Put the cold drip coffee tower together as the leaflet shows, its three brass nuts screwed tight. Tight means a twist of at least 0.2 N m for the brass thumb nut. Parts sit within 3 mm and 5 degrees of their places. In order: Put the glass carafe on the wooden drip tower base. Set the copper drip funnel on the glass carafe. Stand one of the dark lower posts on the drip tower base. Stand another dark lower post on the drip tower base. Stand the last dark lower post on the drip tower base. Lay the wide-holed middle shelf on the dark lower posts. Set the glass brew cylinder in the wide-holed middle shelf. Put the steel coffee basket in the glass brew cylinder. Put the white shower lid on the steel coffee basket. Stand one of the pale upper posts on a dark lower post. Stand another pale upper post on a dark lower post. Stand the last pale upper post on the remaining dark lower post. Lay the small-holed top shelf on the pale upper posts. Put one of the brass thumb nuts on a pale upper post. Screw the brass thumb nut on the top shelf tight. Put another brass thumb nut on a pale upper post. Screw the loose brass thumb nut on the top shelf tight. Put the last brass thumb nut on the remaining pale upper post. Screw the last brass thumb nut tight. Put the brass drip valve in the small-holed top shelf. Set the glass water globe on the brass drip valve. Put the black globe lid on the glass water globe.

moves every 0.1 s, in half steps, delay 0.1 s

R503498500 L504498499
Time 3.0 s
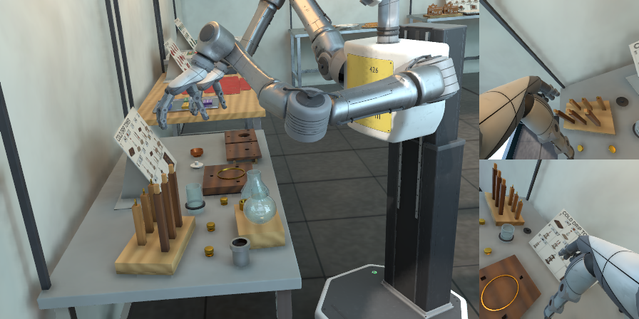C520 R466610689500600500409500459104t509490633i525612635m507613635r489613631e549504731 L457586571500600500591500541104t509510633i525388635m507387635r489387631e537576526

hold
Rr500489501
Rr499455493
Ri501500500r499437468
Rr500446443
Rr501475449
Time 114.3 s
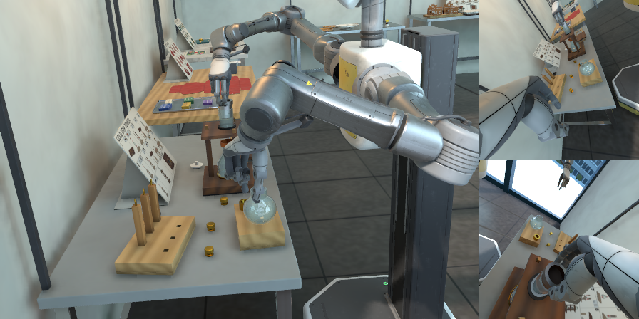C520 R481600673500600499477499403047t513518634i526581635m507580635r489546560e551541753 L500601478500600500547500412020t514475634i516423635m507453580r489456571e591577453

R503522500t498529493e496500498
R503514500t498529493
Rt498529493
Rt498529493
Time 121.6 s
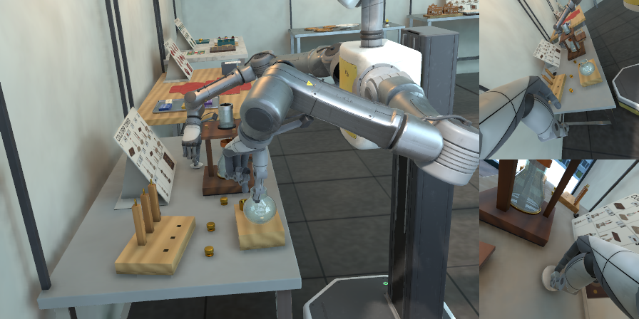C520 R443672718500600500476500403005t516534635i517563636m506547580r489544571e523583741 L500601477500600500547500412020t514475634i516423635m507453580r489456571e591577453

Rt502515496i502490496m501500497r500500497
Rt502518495i502487495m501500496
Rt502516495r500500497
R503496500t501515496m500500497r500500497
R503488500t501515495m500500497r500500497
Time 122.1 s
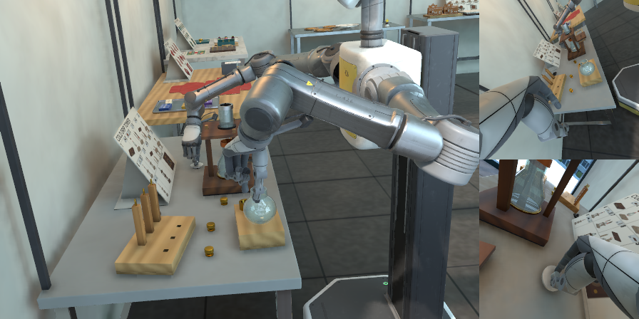C520 R444672718501600500476500403003t516536634i517562636m507547577r489544568e523583741 L500601478500600500547500412020t514475634i516423635m507453580r489456571e591577453

R501470501t501515496m500500497r500500497e499478501
R501454501t501515496m500500497r500501497
R501450501t501515496m500500497r500501497
R503458500t501515495m500500497r500501497
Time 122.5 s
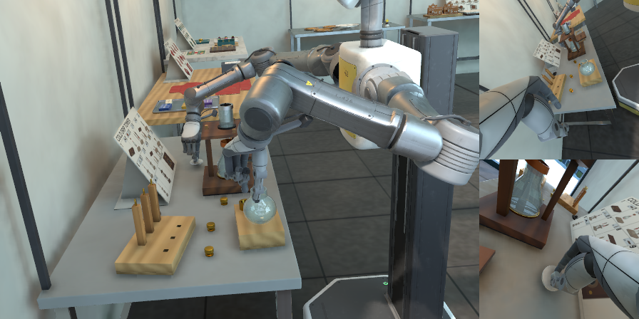C520 R444667719500600500476500403002t516536635i517562636m507547573r489544564e524579742 L500601478500600500547500412020t514475634i516423635m507453580r489456571e591577453

R501472501t501515495i502486495m500500497
Rt501515495m500500497r500501498
Rt501514496m500501498
Rt501514496m500501498r500502499
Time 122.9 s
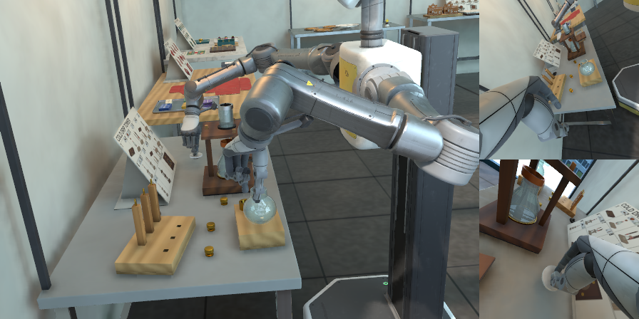C520 R444661719500600500476500403002t516536635i517562636m507547570r489545561e525575744 L500601478500600500547500412020t514475634i516423635m507453580r489456571e591577453

R501494499t501514496m500501499
R503474497500498500500t501515496
R506450497500496500500t501515495
R510426493500496500500t501515495
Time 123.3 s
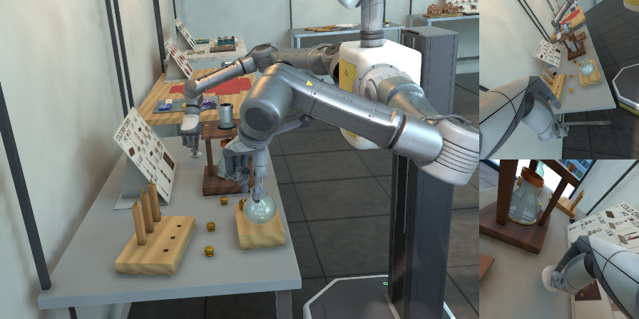C520 R444659718501600500477500403003t516536635i517562636m507548568r489547560e525575744 L500601478500600500547500412020t514475634i516423635m507453580r489456571e591577453

R516408488500494500500t501514495e515448510
R523394481500492500500t501514496e522440512
R532384473500490500500t501514496e527440513
R538380467499488499500t501514496e531444512
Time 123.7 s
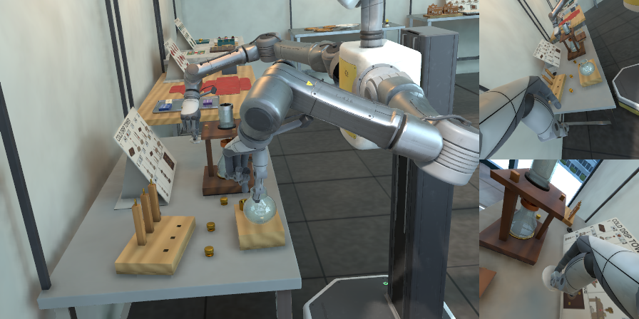C520 R447641716500600500481500402003t516536634i517562636m507548568r489547560e530564747 L500601478500600500547500412020t514475634i516423635m507453580r489456571e591577453

R544380462499488499500t501515495e529450511
R547386453499488499500t501514496e529452508
R550390448499486499500t501514496e523456503
R554396441497482497500t501514496e517464500
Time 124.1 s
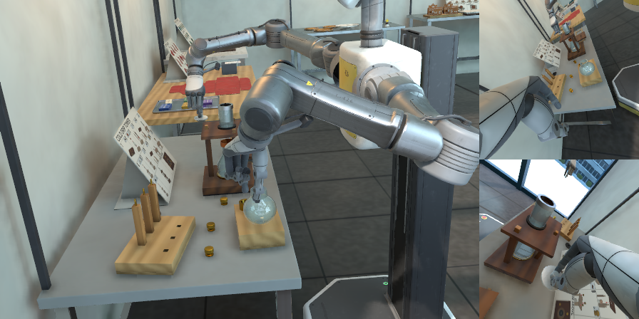C520 R455616707499600500490500401003t516537634i517562636m507548568r489547560e538552750 L500601478500600500547500412020t514475634i516423635m507453580r489456571e591577453

R557404432497480497500t501514496e510466496
R562416422500478497500t501514496
R565428417500476497500t501514496
R560448418497476497500t501514496
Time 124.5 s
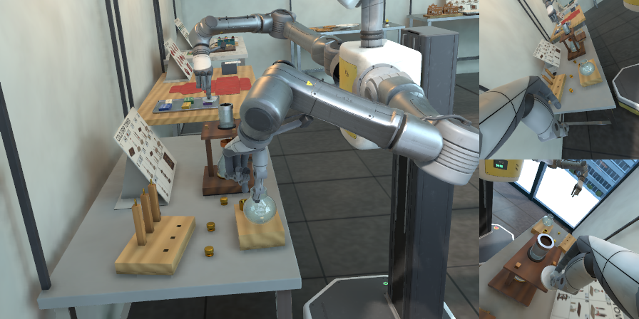C520 R467596692500600500504500400003t516536635i517562636m507548568r489547560e542544750 L500601478500600500547500412020t514475634i516423635m507453580r489456571e591577453

R556468425497474497500t501514496
R546490438497474497500t501514496
R534506451497478497500t500514496
R519522474499486499500t500512496i502488496e483502491
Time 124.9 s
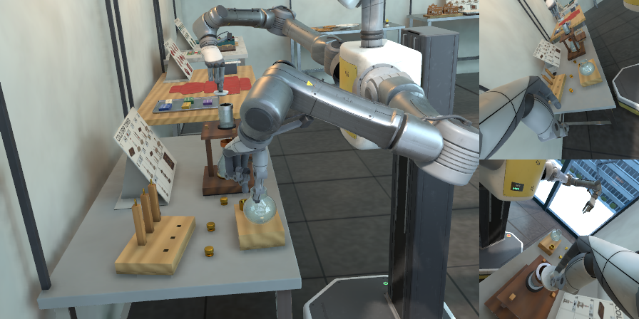C520 R478588676501600500522500403003t516537635i517562636m507548568r489547560e540541749 L500601477500600500547500412020t514475634i516423635m507453580r489456571e591577453

R509530492t500511497i502489497
R503520500t499507498i501493498
Rt499507498m500500501r500499501
Rt500507498m500500502r500499502
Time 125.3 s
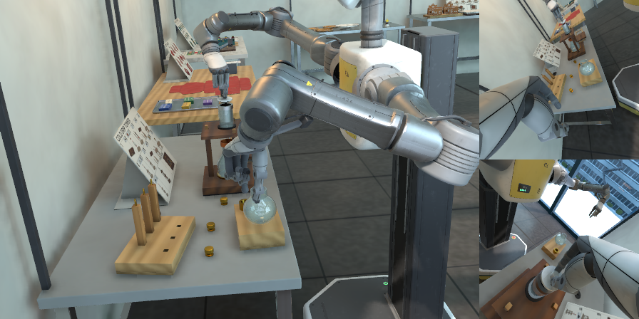C520 R481593673501600500528500404003t516536635i517563636m507548568r489547560e539542748 L500601477500600500547500412020t514475634i516423635m507453580r489456571e591577453

Rt499507498
R503500500t499507498m500499502r500499502
R503504500t499507498
R504508502t499507498
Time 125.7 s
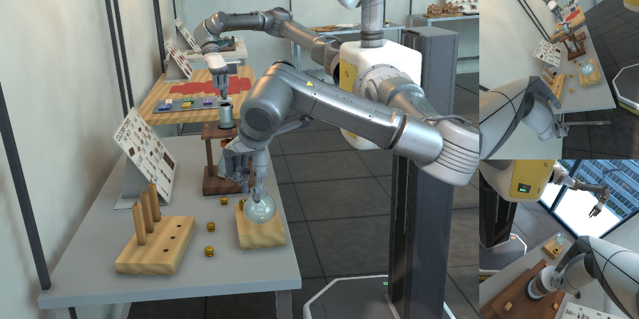C520 R481593673501600500528499404003t516536635i517563636m507548570r489546562e539542748 L500601477500600500547500412020t514475634i516423635m507453580r489456571e591577453

R504510502t499508498
R503512500499500499500t499508498
R500512500497500494500t499508498
R497512503497500491500t499508498
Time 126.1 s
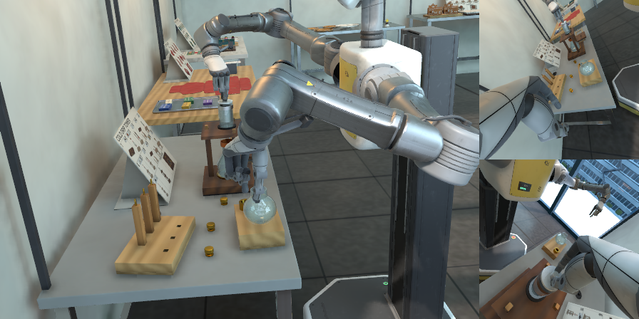C520 R481596672502600499528499404003t516536635i517562636m507547571r489545563e538543748 L500601477500600500547500412020t514475634i516423635m507453580r489456571e591577453

R497510503497500494500t499508498
R499508501t499508498
Rt499507498
Rt500509497i502492497
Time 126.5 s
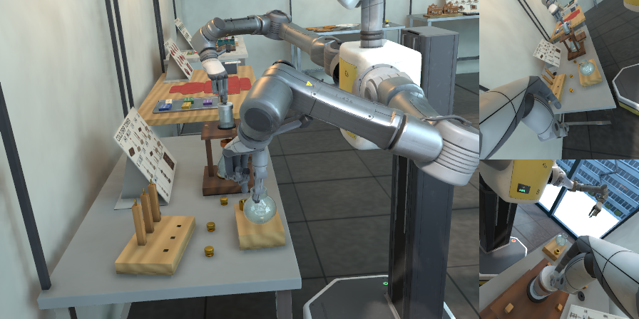C520 R480598672506600498528496404003t516536635i517562636m507547571r489545563e537545747 L500601477500600500547500412020t514475634i516423635m507453580r489456571e591577453

Rt500510497i502490497m500501499r500501499
Rt500512497i502489497r500501498
Rt500509497i501491497
R503498503t500503499i500497499m500499500r500499500
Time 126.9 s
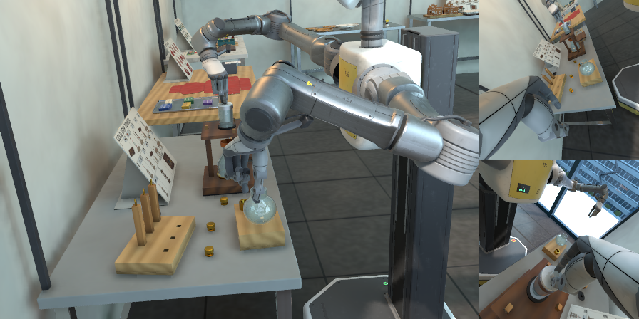C520 R480598672506600498528496404003t516536634i518562636m507548570r489546562e536545747 L500601477500600500547500412020t514475634i516423635m507453580r489456571e591577453

R503496503t500499500i500501500m500499501r500499502
Ri500501500
Rt500499500i500501500r500500501
Rt500499500i500501500
R503494500t500497500i500503500 L500498506
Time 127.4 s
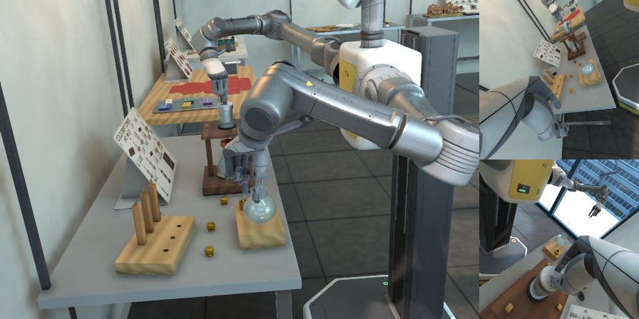C520 R480598673506600498528496404006t516534635i517564636m507547571r489545563e537545747 L500601477500600500547500412020t514475634i516423635m507453580r489456571e591577453

R503478500t499494499i499507499m500500502r500499502 L487504521
R504460504500502500500t499492499i499510499m499500505r500499505 L471508542
R505450517500508500500t499495500m499500505r500499506 L456510561
R508446531500514500500t500498500m499501504r500499505 L446512576
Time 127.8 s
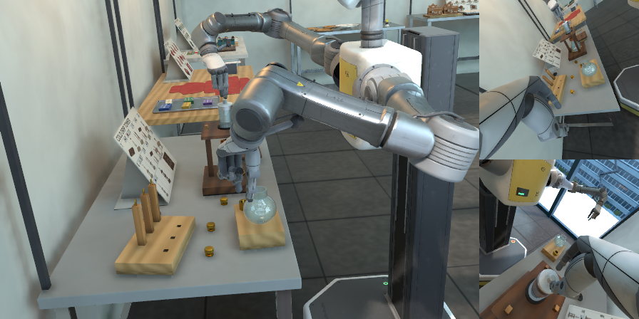C520 R481592673506600498527496404016t515528634i517572635m507547574r489544567e537543747 L495603483500600500547500412020t514475634i516423635m507453580r489456571e588575453

R514448553501520501500i500501500m500500502r500499503e548478518 L438512589
R518448574501528501500m500500502r500500502e569478526 L432512594
R521448593500538503500m500500502 L432510600
R524450604503544503500m500500502 L431508601
